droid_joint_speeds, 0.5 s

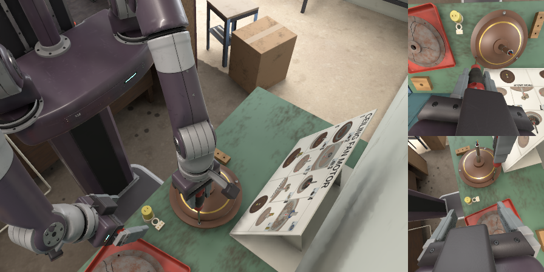R joints 21 20 47 96 54 43 -155, 373 -179 205, 4 57 -82, 100 -7 0, 94. L joints -29 40 27 73 0 39 -162, 463 -40 197, 1 -1 -100, 19 98 -1, 33. Torso joints 853. Base. Camera 679 -282 865, -38 47 -80, 78 63 0

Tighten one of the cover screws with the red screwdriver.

[0.00, -0.01, 0.00, 0.00, 0.00, 0.00, 0.00, 0.00, 0.00, -0.01, -0.01, 0.00, 0.00, 0.03, 0.12, 0.75, 0.000, 0.000, 0.000, 0.000]
